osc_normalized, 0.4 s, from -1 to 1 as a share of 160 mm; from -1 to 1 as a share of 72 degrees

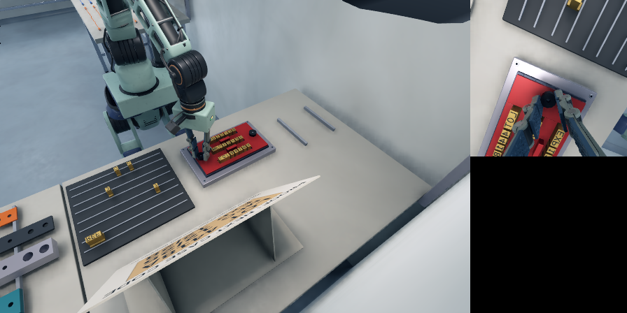R 443 46 52, 0 0 -100, -78 -63 0, 24. Base. Camera 920 -140 618, -54 36 -76, 54 84 1

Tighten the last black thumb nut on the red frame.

[0.000, 0.000, 0.000, 0.000, 0.001, -0.324, 1.00, 0.000, 0.000, 0.000]
